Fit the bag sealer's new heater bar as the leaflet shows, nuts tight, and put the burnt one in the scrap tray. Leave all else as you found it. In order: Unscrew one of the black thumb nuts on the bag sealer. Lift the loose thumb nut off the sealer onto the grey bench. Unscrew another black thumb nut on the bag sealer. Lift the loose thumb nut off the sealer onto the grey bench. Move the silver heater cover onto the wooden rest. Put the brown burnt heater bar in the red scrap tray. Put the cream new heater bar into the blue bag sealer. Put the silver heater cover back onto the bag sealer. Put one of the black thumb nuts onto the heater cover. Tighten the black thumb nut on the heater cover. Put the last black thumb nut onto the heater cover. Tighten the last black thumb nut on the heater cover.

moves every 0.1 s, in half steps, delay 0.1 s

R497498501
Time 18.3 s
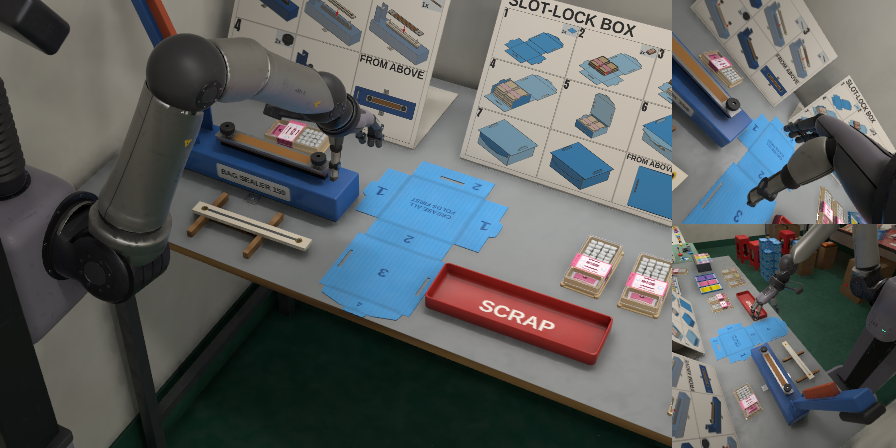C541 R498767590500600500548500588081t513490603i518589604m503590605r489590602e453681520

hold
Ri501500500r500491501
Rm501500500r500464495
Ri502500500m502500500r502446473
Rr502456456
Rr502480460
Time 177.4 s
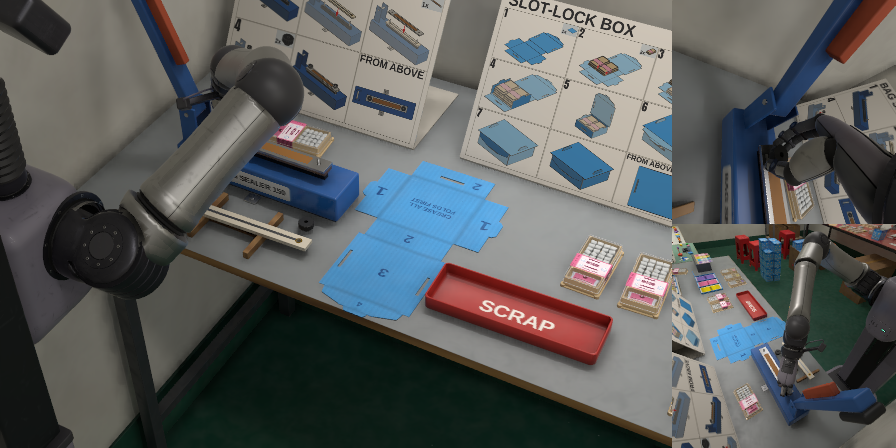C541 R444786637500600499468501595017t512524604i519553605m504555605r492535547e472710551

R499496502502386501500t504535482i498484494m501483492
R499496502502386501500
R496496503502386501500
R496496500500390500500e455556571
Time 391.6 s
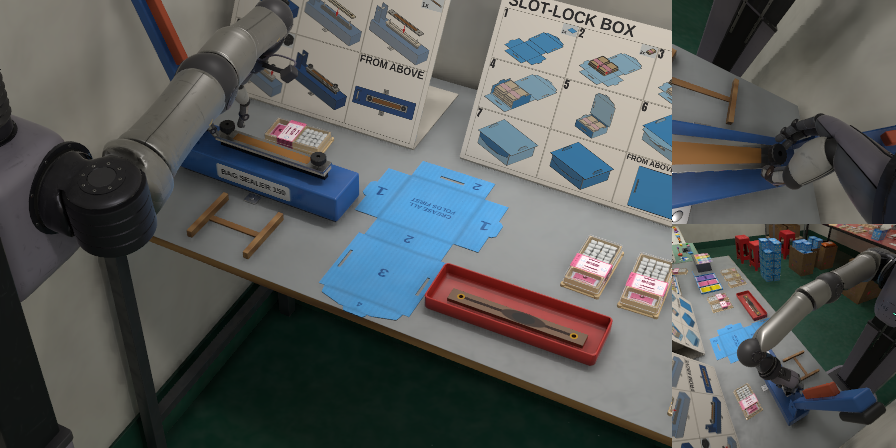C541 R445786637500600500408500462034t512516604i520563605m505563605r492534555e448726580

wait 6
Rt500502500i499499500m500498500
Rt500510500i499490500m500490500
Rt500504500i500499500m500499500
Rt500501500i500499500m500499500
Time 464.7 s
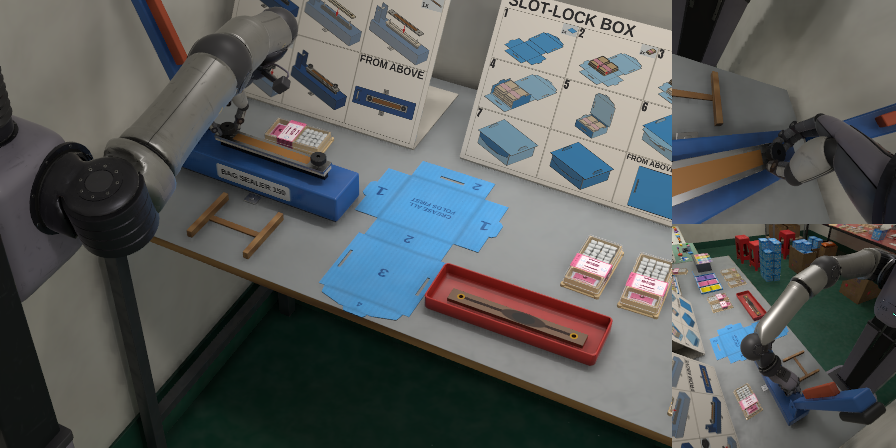C541 R445787637500600500401500488017t510525604i520554605m507553604r492535549e454716576

Rt510535481i497483493r500501499
hold
hold
hold
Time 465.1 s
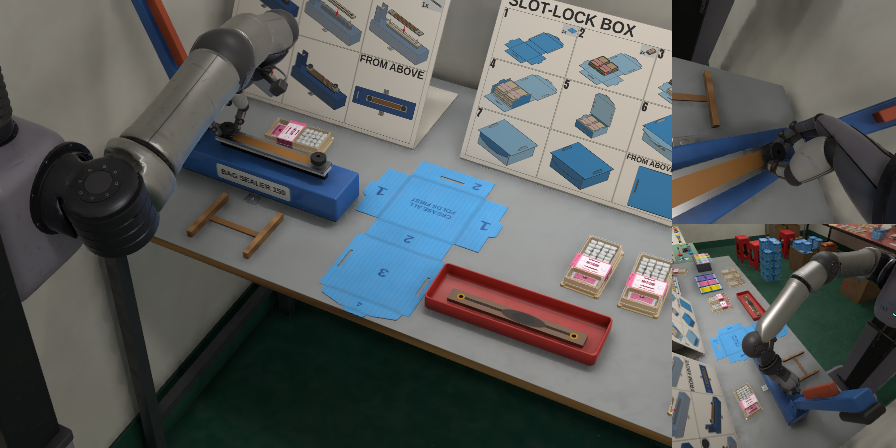C541 R445787637500600500400500493017t510525604i521554605m507553604r492535548e455714576

R495496496
hold
hold
Rt510535482i497482493r500501499
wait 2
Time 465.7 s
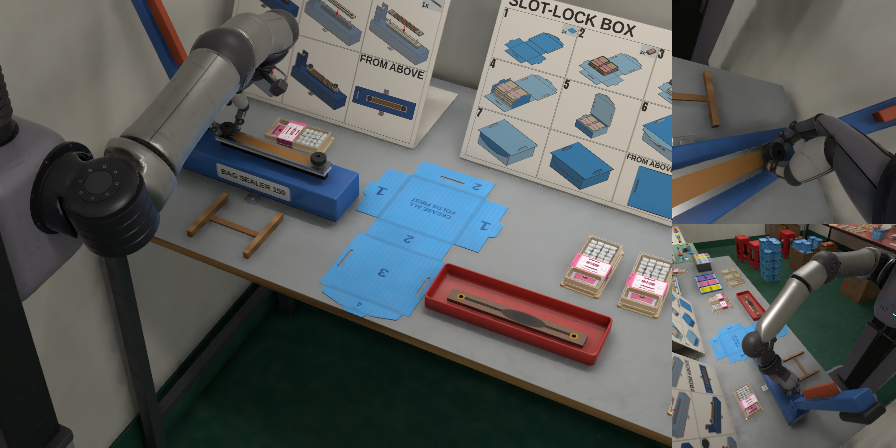C541 R445787637500600500400500493017t511524604i521554605m507553604r492536547e455714576

hold
hold
hold
R495496496500512500500t509534483i496483494m497486494
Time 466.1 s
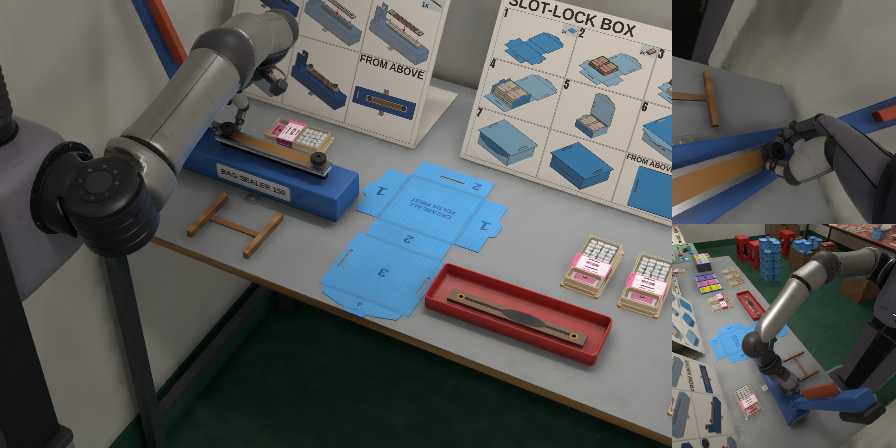C541 R445787638500600500400500493017t512524604i521554605m507553604r492537546e455714576

R495498496500526500500
R495498496500538500500
R495498496500540500500t506533483i497482493m500490495
R496498494499530502500
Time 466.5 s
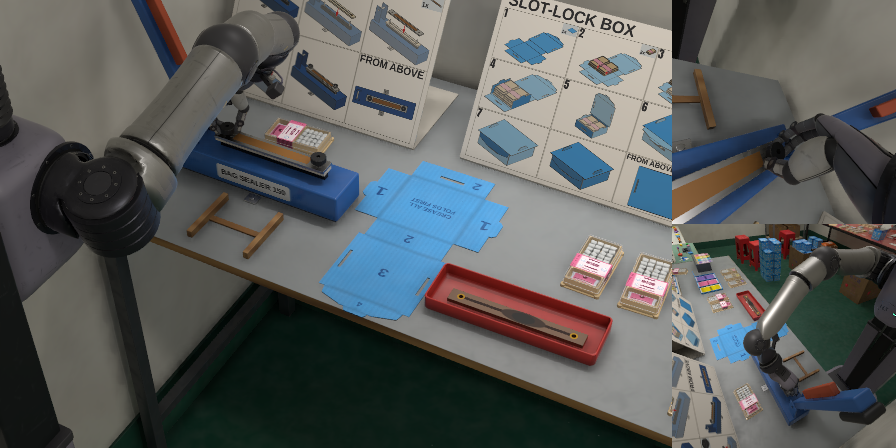C541 R445787638500600501400500504016t516524604i519555605m503550604r492537546e456711574

Rt503533484m501492496
Rt502535482i499480492m501490495
hold
hold
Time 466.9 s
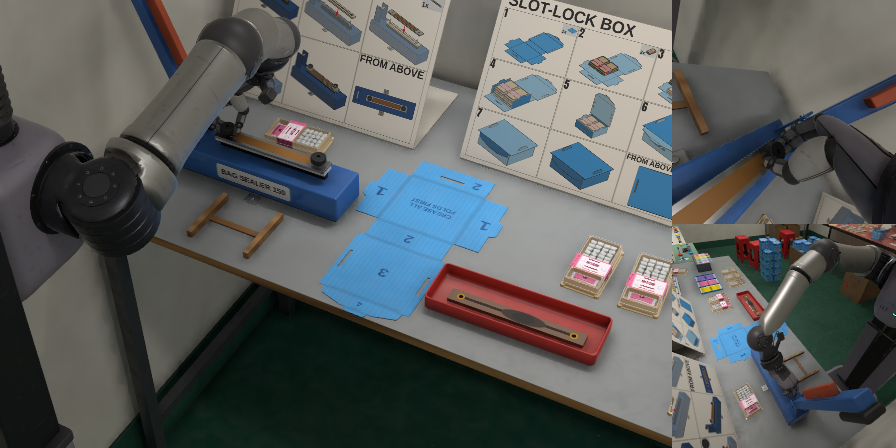C541 R445787637500600500401500517016t517525604i518556605m504551604r492537546e458708573

R494498495498512499500
R494498495498526499500
R494498495500538500500t502535482m500489495
R493496497500540500500
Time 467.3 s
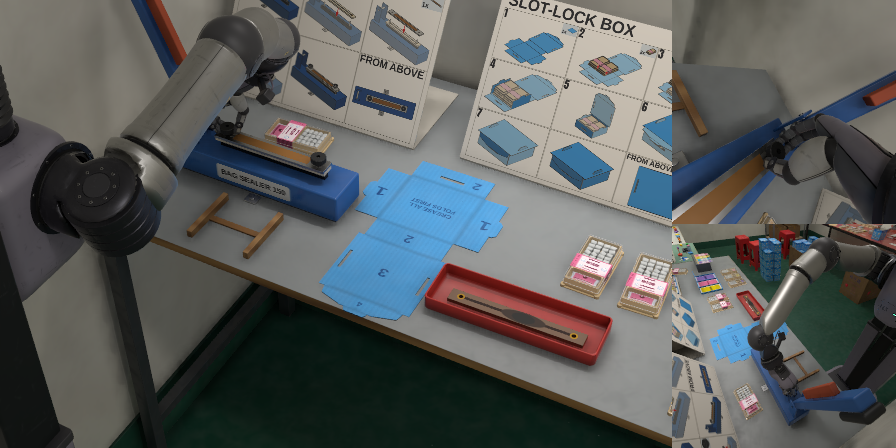C541 R445787637500600500403500523016t515525604i519556605m504551604r492537546e458706572

R493498497500528500500
hold
Rt505534483i498481492
R494498499500502500500
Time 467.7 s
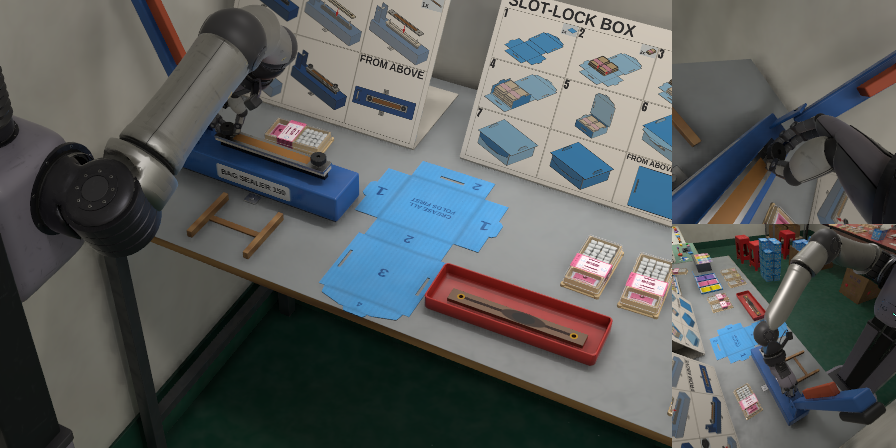C541 R445787637500600500408500540016t512525604i519555605m504552605r492537546e460703570

hold
hold
hold
R494498499500512500500
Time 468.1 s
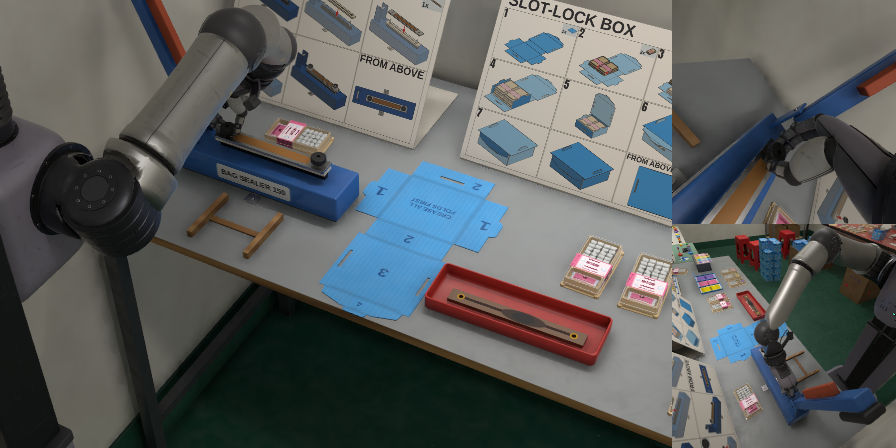C541 R445787637500600500409500541016t511525604i519555605m504552605r492537546e460702570

R496498500500526500500
R496496500500538500500
R496496500500540500500
R496496500500530500500
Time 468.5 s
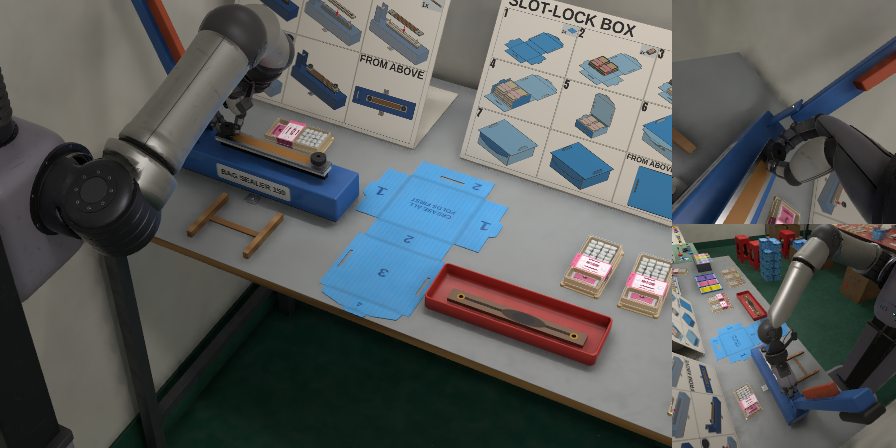C541 R445787637500600500417500555016t511525604i519555605m504552605r492537546e460699568

hold
hold
hold
hold
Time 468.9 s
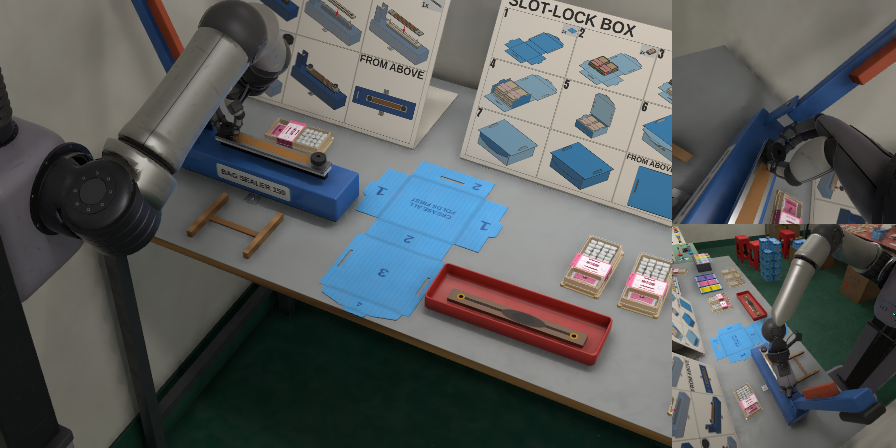C541 R445787637500600500421500561016t510525604i519555605m504552605r492537546e460698567

R496496500500512500500
R496496500500524500500
R494496499500536500500
R494496499500538500500
R494496499500528500500
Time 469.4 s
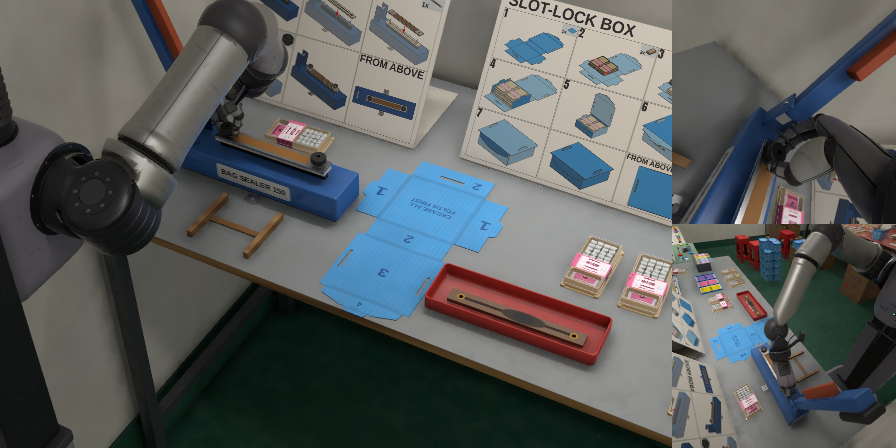C541 R445787637500600500428500569016t510525604i519555605m504553605r492537546e460696566

Rt509534483i498482493m501487494
hold
hold
hold
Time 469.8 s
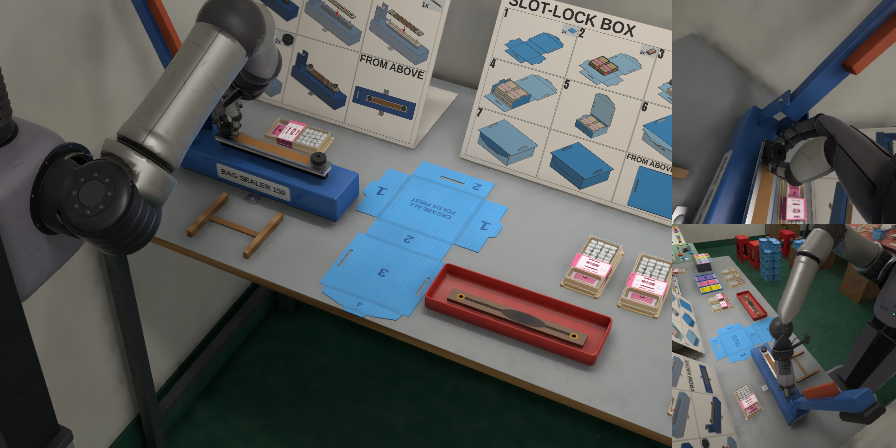C541 R445787637500600500437500577016t509525604i520555605m506553605r492537546e460694565

R494496499500512500500t510533483
R494496499500524500500
R494496499500536500500
R494498499500536500500
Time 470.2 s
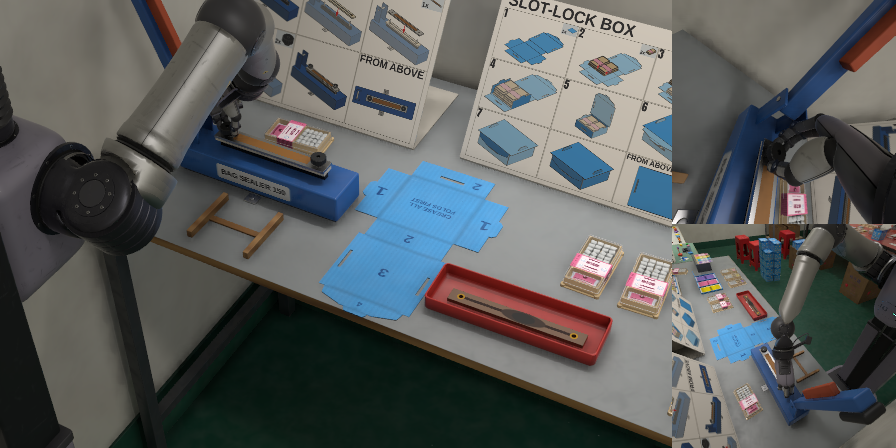C541 R445787637500600500443500582016t510525604i520555605m506553605r492537546e460694565

R494498499500528500500
Rt511533483
hold
hold
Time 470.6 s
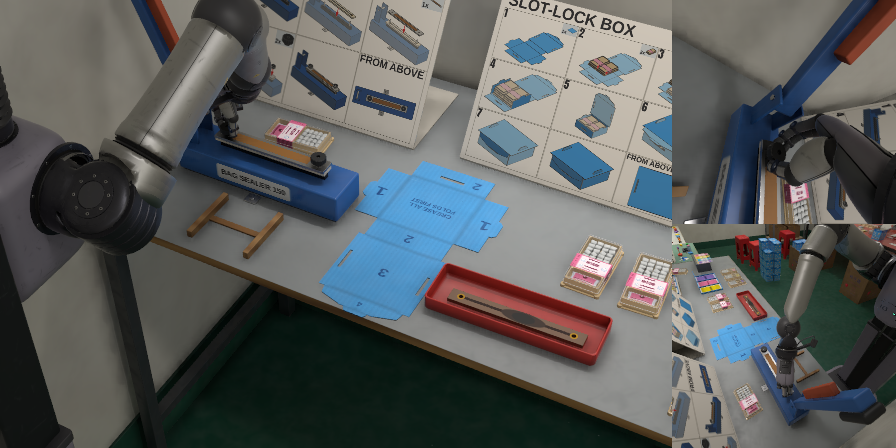C541 R445787637500600500456500590017t510525604i520555605m506553605r492537546e459692564

hold
R493496501500512500500
R493496501500524500500
R491496500500536500500
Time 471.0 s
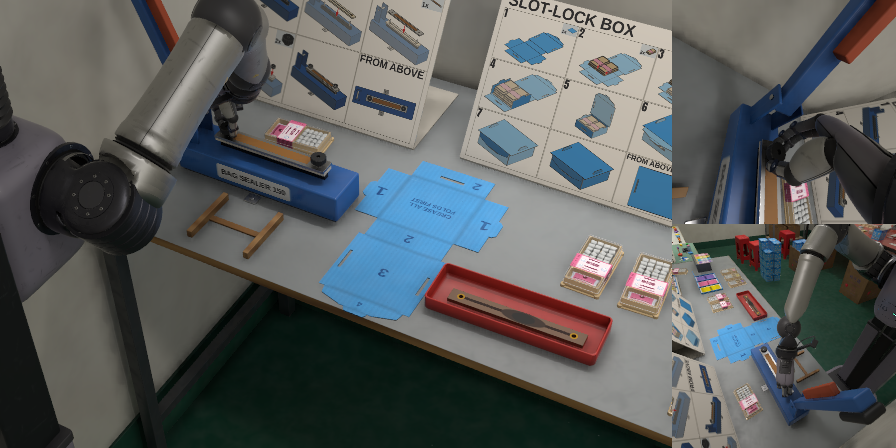C541 R445787637500600500461500592017t511525604i520555605m506553605r492537546e459691564

R491496500500536500500
R491496500500528500500
R493496501t511534483m498486493
hold
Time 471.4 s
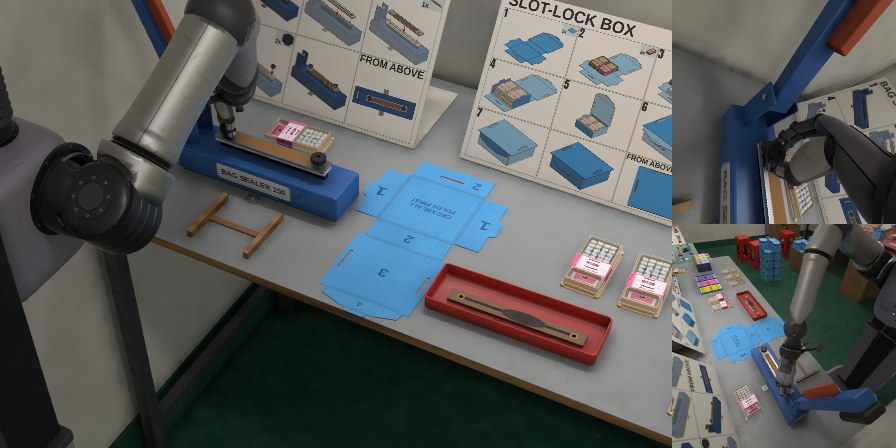C541 R445787637500600500476500597017t510525604i520555605m506553605r492537546e457690564

hold
Rt512534482i497481492
Rt512535481
R493496501500508500500
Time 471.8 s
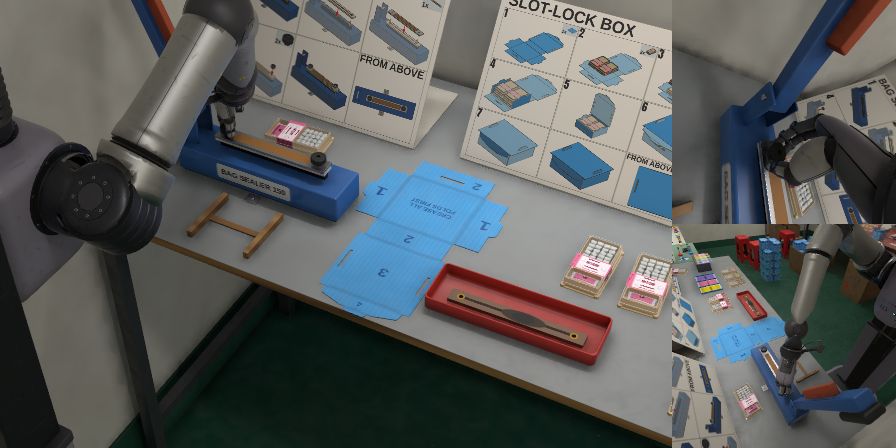C541 R445787637500600500477500597016t511525604i519555605m504553604r492537546e457689564

R493496501500520500500
R491496500500532500500
R491496500501540498500
R493496501501536498500
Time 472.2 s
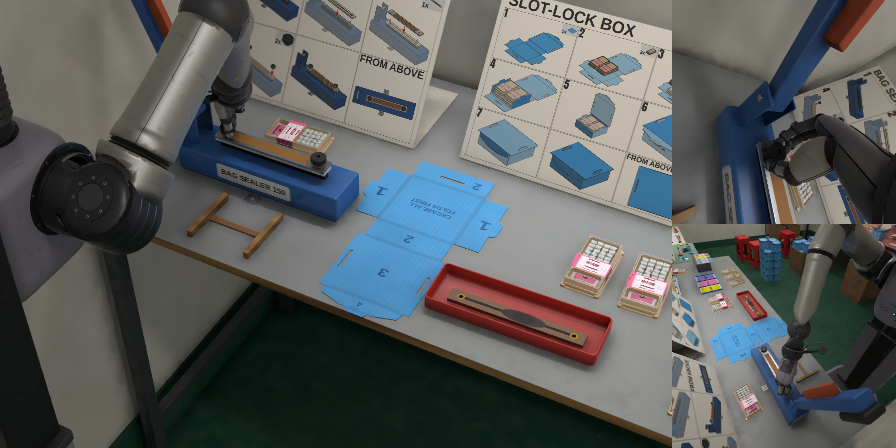C541 R445787637500600500488500599017t513524604i519555605m504553604r492537546e455689565

hold
Rt506535482
R495496502500504500500
hold
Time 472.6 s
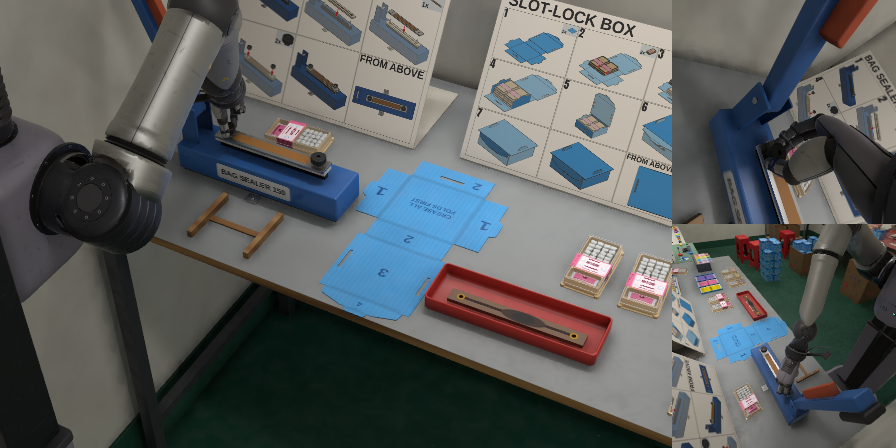C541 R445787637500600500500500600017t515525604i519555605m504553604r492537546e452687565

hold
R495496502500514500500e495498502
R495496502500528500500
R495496502500538500500
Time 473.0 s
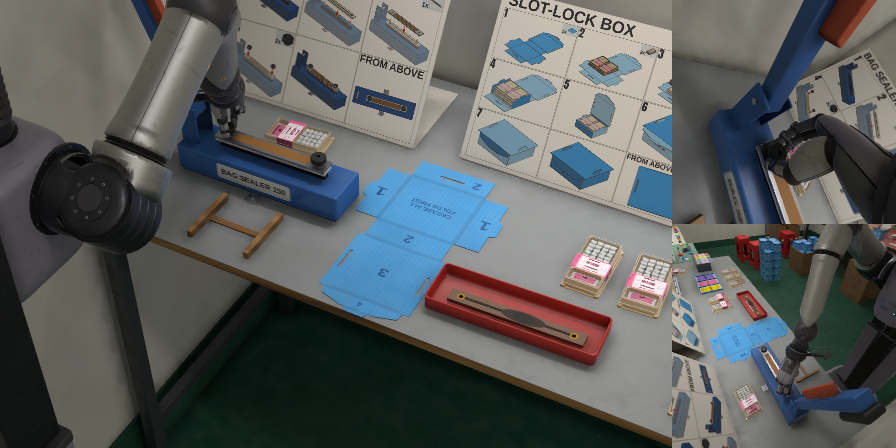C541 R445787637500600500504500600017t514525604i519555605m504553604r492537546e452687566

R495498502500540500500
R497498501502530501500
hold
Rt509534482m501484493
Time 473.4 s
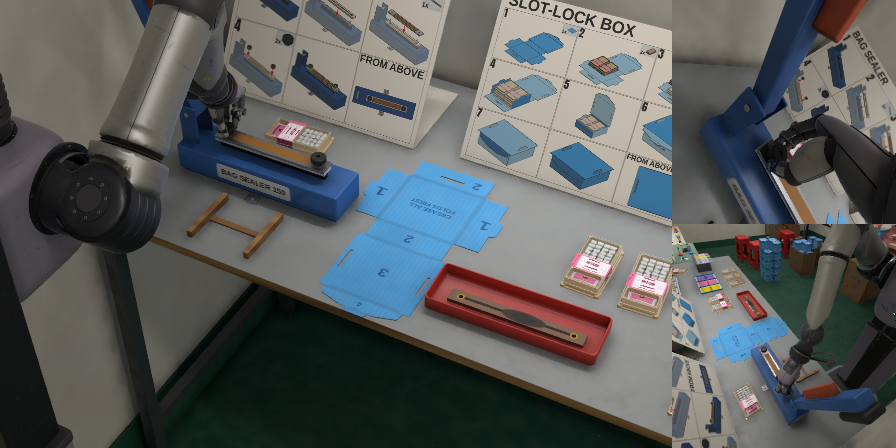C541 R444787637500600500523500597017t511525604i519554605m504555605r492537546e448686567

hold
hold
R496496503500516500500
R496496503500528500500
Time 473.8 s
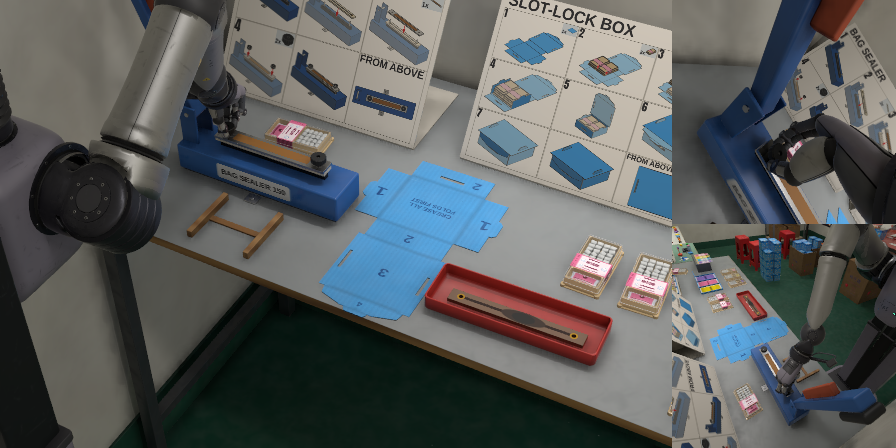C541 R445787637500600500525500597017t511525604i519554605m506555605r492537546e448686567

R496496503499540497500
R497498501501540498500
R497498501501530498500t513535482m498482492
R500498500500518500500
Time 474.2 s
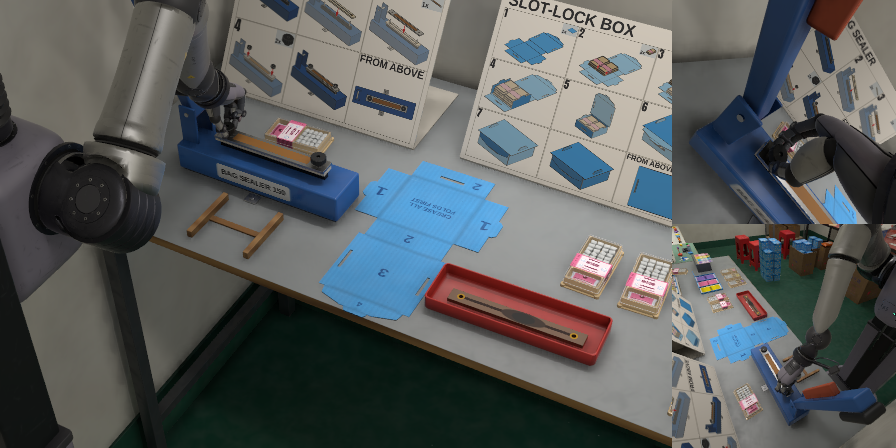C541 R444787637500600500543500590016t507525603i520553604m506555605r492537546e441686569

hold
hold
Rt516535481
hold
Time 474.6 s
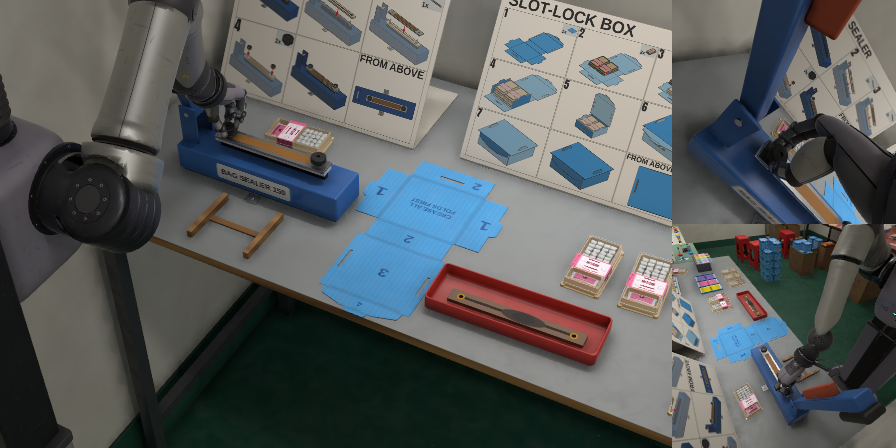C541 R444787637500600500547500588016t507525603i520553604m504555605r492537546e440686569

Rt516540476i497480491m500480489
Rt515541475i497479491m500479489
R498498499500506500500
R493498501500514500500t513542474i500479491m496480490e504504502
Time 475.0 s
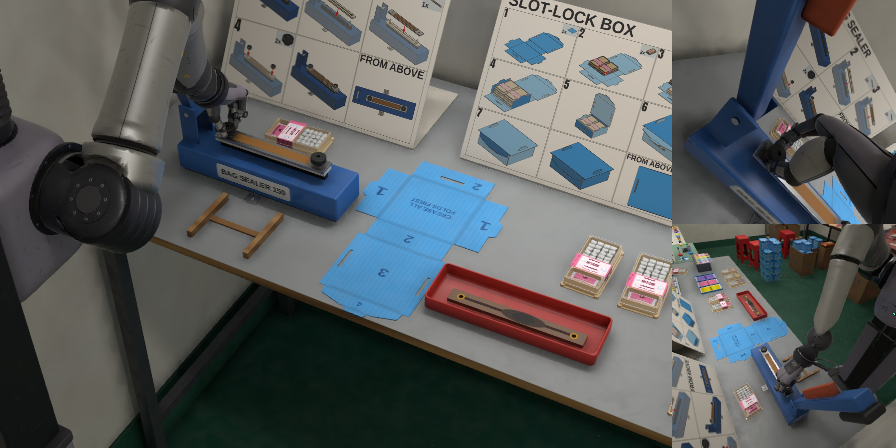C541 R445787637500600500548500588017t511524604i517554605m508554605r492537546e440686569

R493496501500524500500
R493496501500532500500
R495496502500534500500
R495496502500532500500
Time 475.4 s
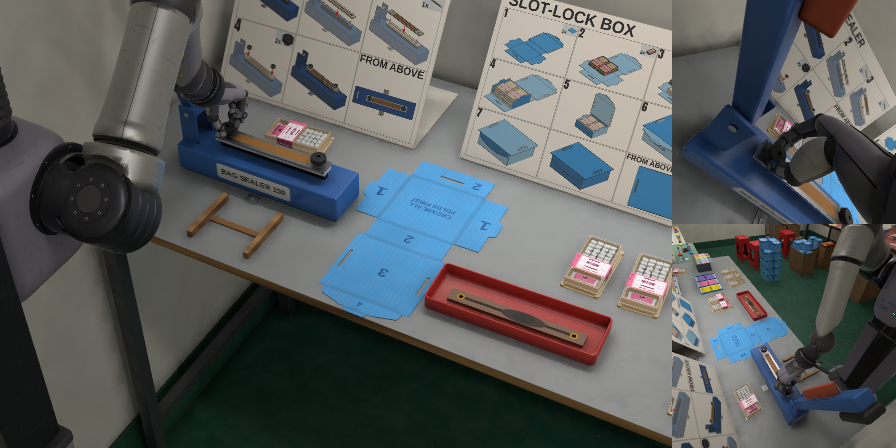C541 R445787637500600500558500581017t510524604i517554605m506554605r492537546e440686570

R496496500500526500500
hold
hold
Rt517542474m498479489
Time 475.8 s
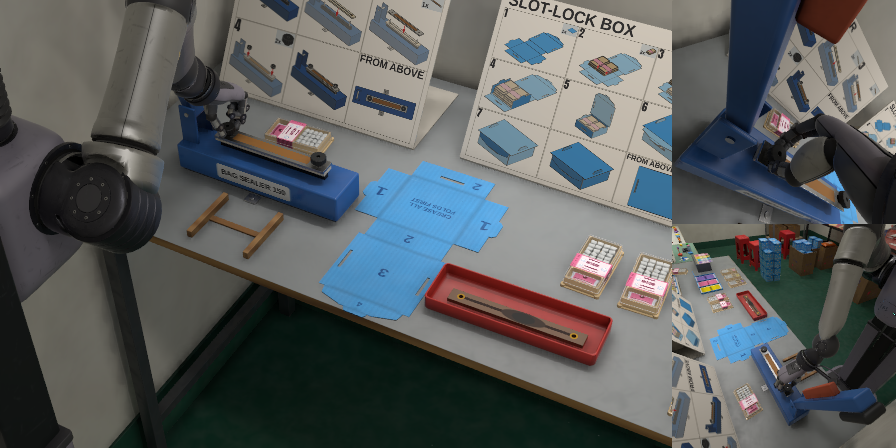C541 R445787637500600500568500573017t508525604i517554605m506554605r492537546e438687571

hold
hold
Rt509524491i500488496m501491496
Rt499500500i500499500m503503501
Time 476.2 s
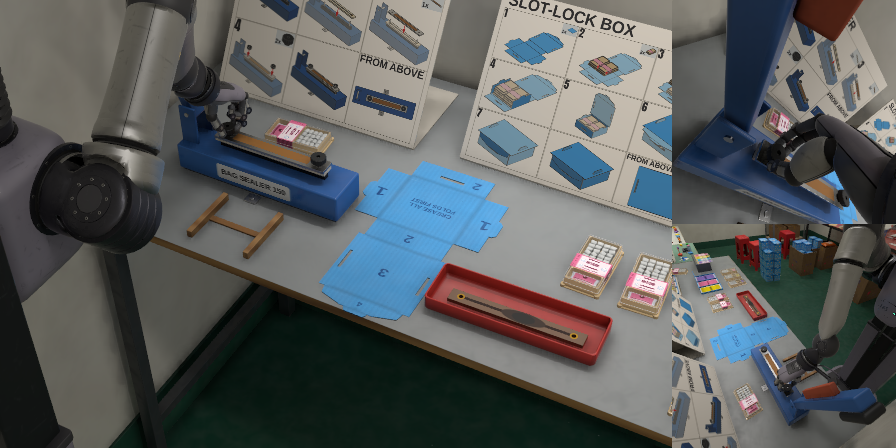C541 R445787637500600500568500573015t510525604i517555605m502551604r492537546e438687571

Rt499498500i500501500m503505501
R493498501t500498500i499502500m501505501
Rt501497499i499503500m501505500
Rt502491500i500508500m501508500r500499502
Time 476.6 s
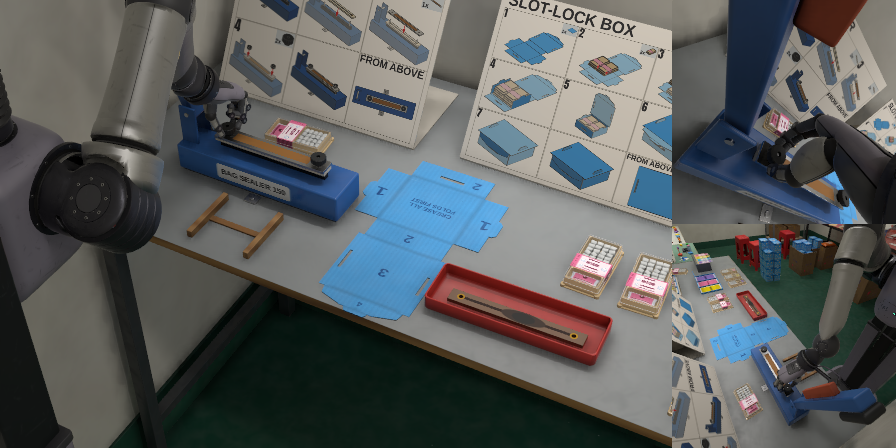C541 R445787637500600500569500573023t508522604i517557605m505557605r492537546e438687571

Rt503492500i501508500m501508500r500499504
Rt503496501i502505500m500504500r500499504
Ri502500500r500499505
Rt502501500m500499500r500499504
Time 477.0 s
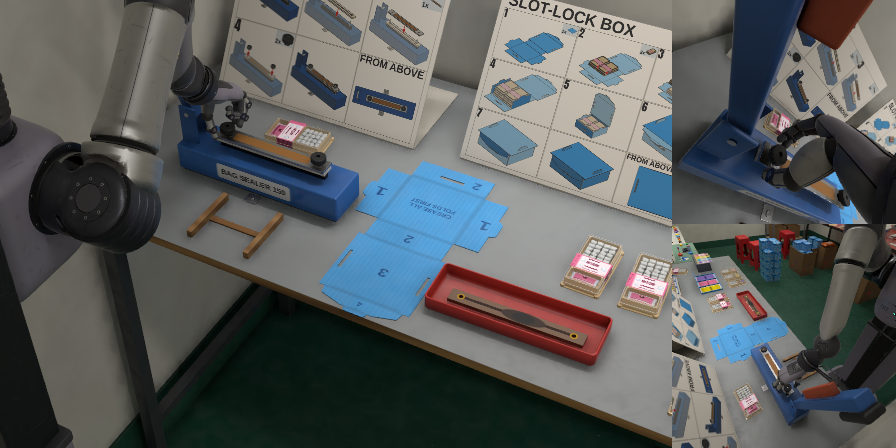C541 R444787637500600500569500572037t511514604i518564605m505564605r492535550e438687571

Rr500499504
Rt501501500
hold
hold
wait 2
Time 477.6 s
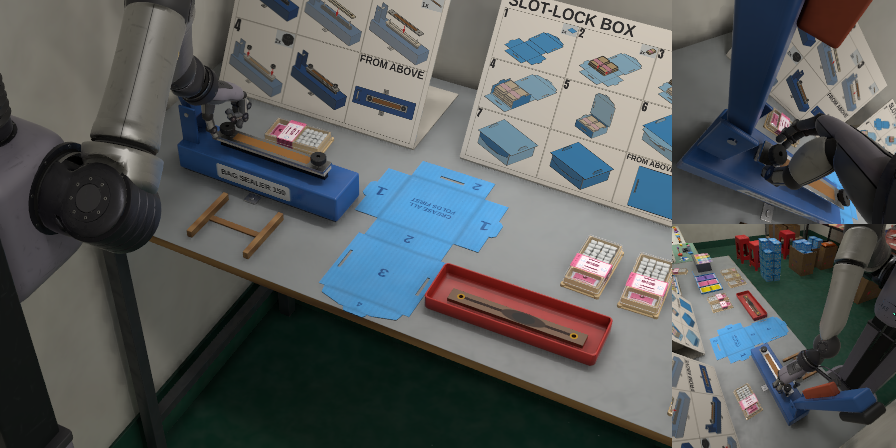C541 R444787637500600500569500572035t512516604i519563605m506563605r492534555e438687571

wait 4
R500492500
R500488500
R500482500
R498480499
R498476499
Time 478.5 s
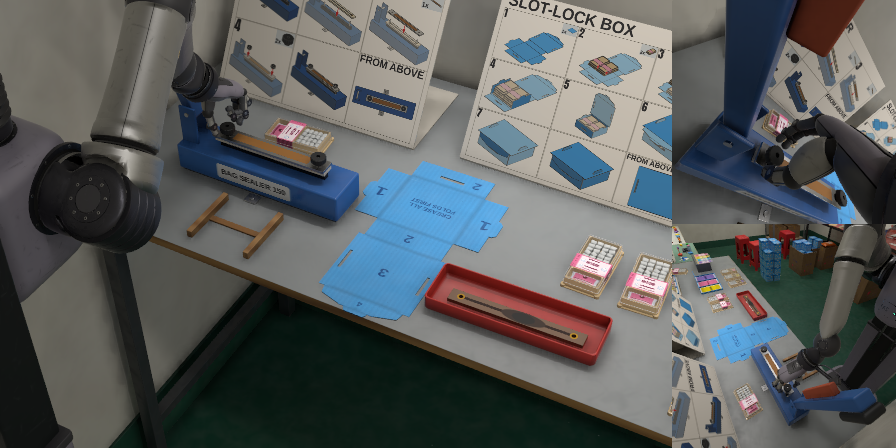C541 R444785637500600500569500572035t512516604i519563605m506563605r492534555e438686570

R499474497
R501472498
R502472496
R506474496
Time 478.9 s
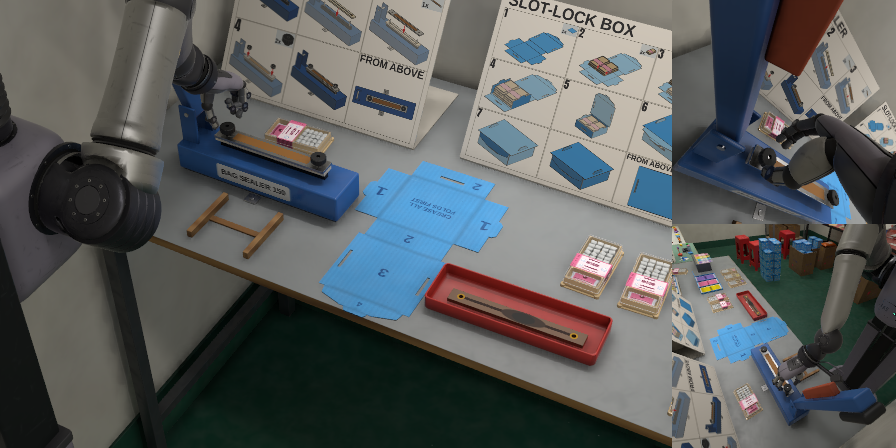C541 R445781637500600500569500573035t512516604i519563605m506563605r492534555e439684568

R511476492
R519480489500498500500
R523486484500494500500
R527492484500482500500
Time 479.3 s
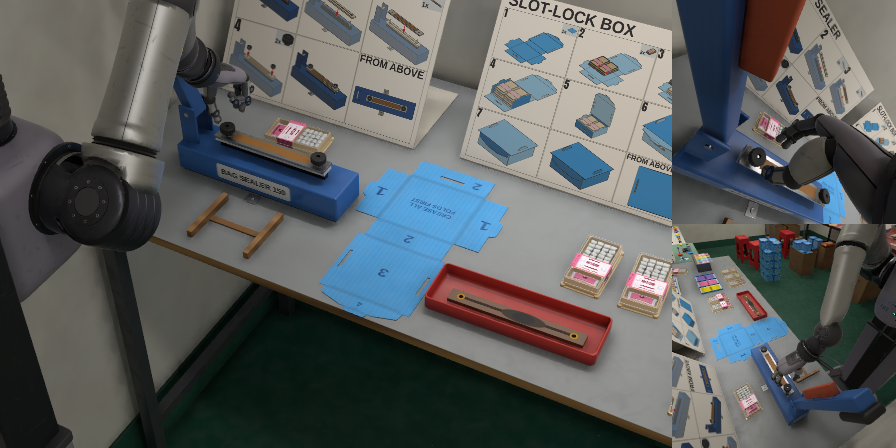C541 R447778636500600500569500573035t512516604i519563605m506563605r492534555e441682566

R530496483500472500500
R531498482500462500500
R532498480500460500500
R532500480500458500500
